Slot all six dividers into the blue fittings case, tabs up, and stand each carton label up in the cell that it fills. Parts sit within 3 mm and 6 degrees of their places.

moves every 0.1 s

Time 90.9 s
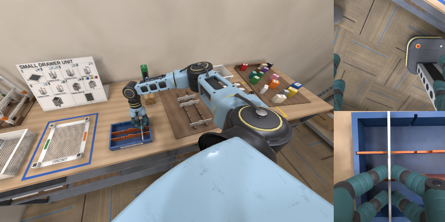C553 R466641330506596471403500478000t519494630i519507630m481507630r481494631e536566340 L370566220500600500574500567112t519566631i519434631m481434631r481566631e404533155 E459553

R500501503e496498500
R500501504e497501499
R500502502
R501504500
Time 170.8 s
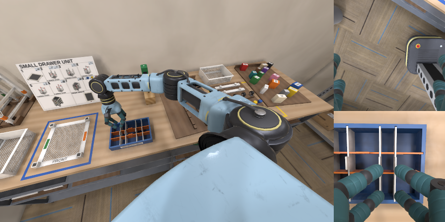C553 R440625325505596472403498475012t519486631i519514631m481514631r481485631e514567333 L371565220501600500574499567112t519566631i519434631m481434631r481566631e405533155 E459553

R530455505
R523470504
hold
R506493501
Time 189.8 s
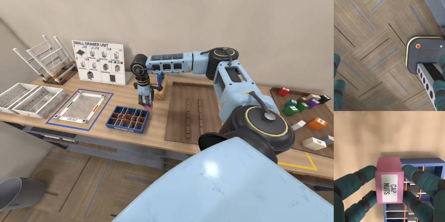C553 R476618354501600499480500402027t518479630i519522631m481522631r481479631e552554342 L371565220501600500574499567112t519566631i519434631m481434631r481566631e405533155 E459553

B527522500
B523518499
B519515500
B514511500
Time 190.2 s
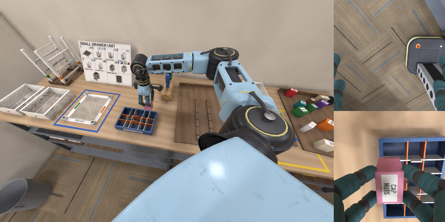C553 R476617354501600499480500402027t518479630i519522631m481522631r481479631e552554342 L371565220500600500574500567112t519566631i519434631m481434631r481566631e405533155 E459553

B510508500
B506504500
hold
hold
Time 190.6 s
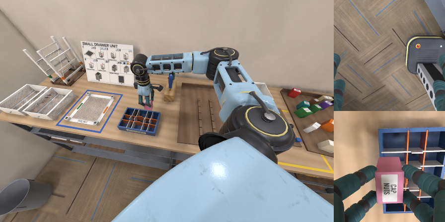C553 R476617354501600499480500402027t518479630i519522631m481522631r481479631e552554342 L371565220500600500574500567112t519566631i519434631m481434631r481566631e405533155 E459553

hold
hold
hold
R487499497
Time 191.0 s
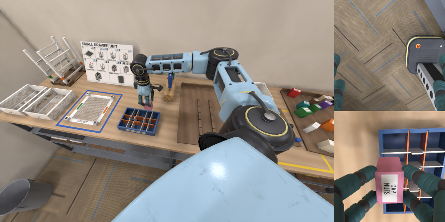C553 R476617354500600499480499402027t518479630i519522631m481522631r481479631e551554342 L370565220500600500574500567112t519566631i519434631m481434631r481566631e404532155 E459553

R473499493
R451498488
R434500484
R425505482
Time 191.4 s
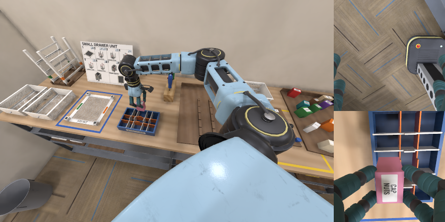C553 R462617351501600499480499402027t518479630i519522631m481522631r481479631e537555342 L370565220500600500574500567112t519566631i519434631m481434631r481566631e404532155 E459553

R426512481501499501500
R444519485
R465522490
R485517496
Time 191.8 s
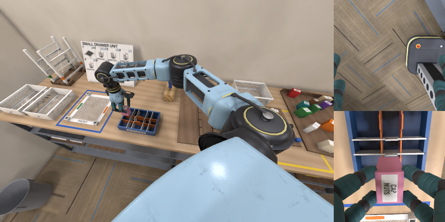C553 R442623346502600499481499402027t518479630i519522631m481522631r481479631e517558336 L371565220500600500574500567112t519566631i519434631m481434631r481566631e405533155 E459553

R496509499
hold
hold
R501500499
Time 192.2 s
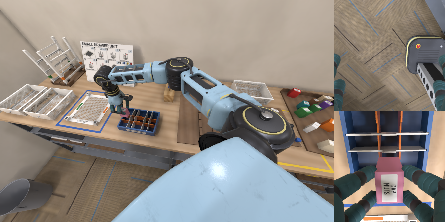C553 R440625346501600500481500402027t518479630i519522631m481522631r481479631e515559335 L370565220500600500574500567112t519566631i519434631m481434631r481566631e404533155 E459553

hold
hold
hold
R502501500
R502504499499500501500
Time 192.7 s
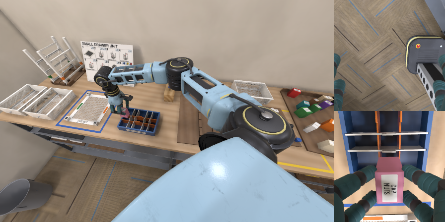C553 R440626346500600500481500402027t518479630i519522631m481522631r481479631e515559335 L371565220500600500574500567112t519566631i519434631m481434631r481566631e404533155 E459553

R502506499
R502507499
R502506500t500514496m500475489r500524491
R502506500
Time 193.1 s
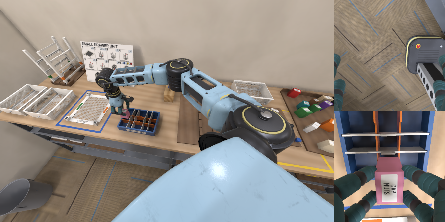C553 R440628346500600499481499402027t518479630i519522631m481522631r481479631e516561335 L370565220500600500574500567112t519566631i519434631m481434631r481566631e404533155 E459553

R502506500
R501507500
R501507500
R501507500
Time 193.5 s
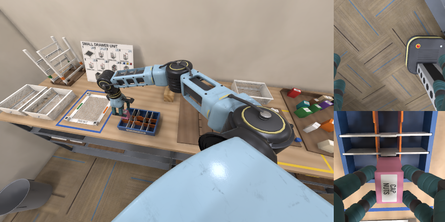C553 R440631346500600499481499402027t518478631i519521631m481521631r481478631e515562335 L370565220500600500574500567112t519566631i519434631m481434631r481566631e404533155 E459553

R502506499
R502506499
R502506500
R501507500
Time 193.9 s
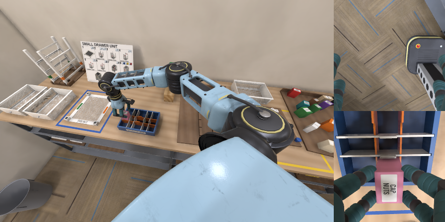C553 R440633346500600499481499402027t518478631i519521631m481521631r481478631e515563334 L370565220500600500574500567112t519566631i519434631m481434631r481566631e404533155 E459553

R501507500
R501507500
R501507500
R501507500
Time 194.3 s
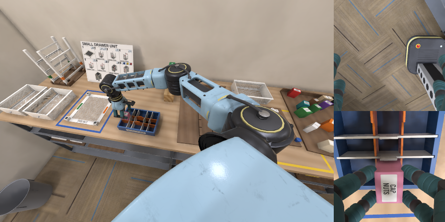C553 R440636346500600499481499402027t518478631i519521631m481521631r481478631e515564334 L370565220500600500574500567112t519566631i519434631m481434631r481566631e404533155 E459553

R501507500
R501506500
R501506500
R501506499
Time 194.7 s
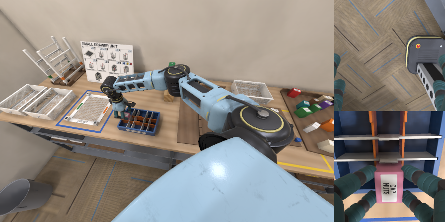C553 R440638346500600499481499402027t518478631i519521631m481521631r481478631e514565333 L370565220500600500574500567112t519566631i519434631m481434631r481566631e404533155 E459553

R501507499
R501507500
R501506500
R501504500
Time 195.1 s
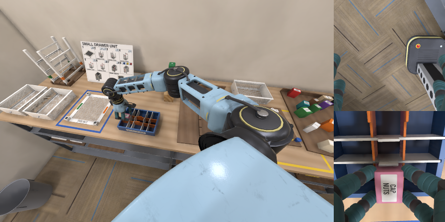C553 R440640346500600499481499402027t518478631i519521631m481521631r481478631e514566333 L370565220500600500574500567112t519566631i519434631m481434631r481566631e404533155 E459553

hold
hold
R501500500
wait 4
Rt500508498i500486495m500486495r500514496
Rt500501500i500499500m500499500r500501500
Rt500498500i500502500m500502500r500498500
Rt500496500i500504500m500504500r500496500
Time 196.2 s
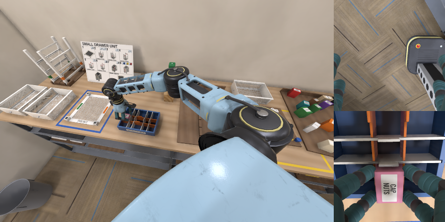C553 R440641346500600499481499402030t518477631i519523631m481523631r481477631e514566333 L370565220500600500574500567112t519566631i519434631m481434631r481566631e404533155 E459553

Rt500491500i500509500m500509500r500490500
Rt500489500i500511500m500511500r500489500
Rt500493500i500508500m500508500r500492500
Rm500504500
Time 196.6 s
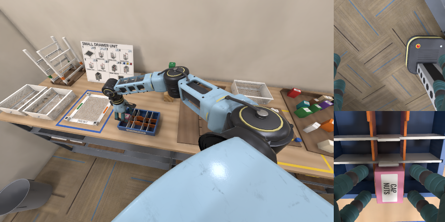C553 R440641346500600499481499402049t518467631i519532631m481532631r481467631e514566333 L371565220500600500574500567112t519566631i519434631m481434631r481566631e404533155 E459553

hold
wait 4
R501499499499500500500
R501494499
R501485499
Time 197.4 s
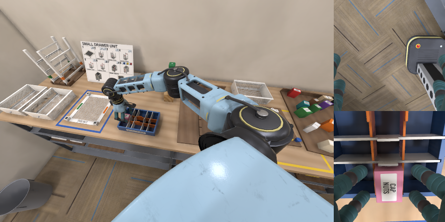C553 R440640346500600498481498402051t518467631i519533631m481533631r481466631e514566333 L370565220500600500574500567112t519566631i519434631m481434631r481566631e404533155 E459553

R510475499500501500500
R527467497500503500500
R547467496501506500500
R563475494500508500500
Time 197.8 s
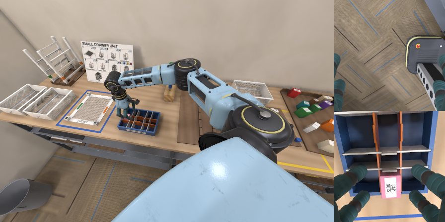C553 R450630345499600500477499403051t518467631i519533631m481533631r481466631e523562338 L371565220501600500574499567112t519566631i519434631m481434631r481566631e405533155 E459553

R574485492500510499500
R578494491499511499500
R579498490499511499500
R579500490499510499500
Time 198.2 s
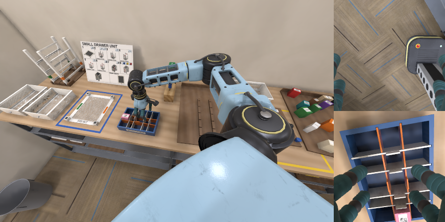C553 R475627342499600500465499406051t518467631i519533631m481533631r481466631e548559342 L370565220501600500574499567112t519566631i519434631m481434631r481566631e404533155 E459553

R580500490499510499500
R580500490499510498500
R579500490499511498500
R576500491500510498500
